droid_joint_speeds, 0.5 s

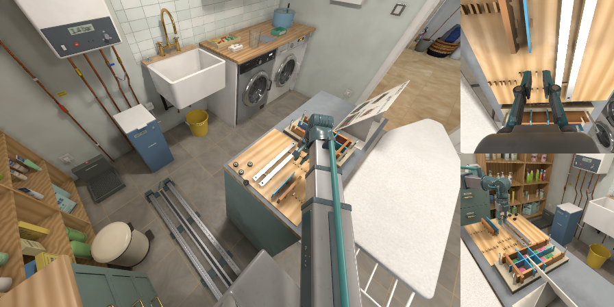R joints -33 96 84 86 0 -96 34, 575 342 959, 0 0 -100, 1 100 0, 20. Torso joints 630. Base. Camera 6 225 1613, 42 45 -79, 73 -68 0

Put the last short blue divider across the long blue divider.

[-0.19, -0.04, -0.091, -0.091, 0.00, 0.05, 0.18, 0.79, 0.000, 0.000, 0.000, 0.000]
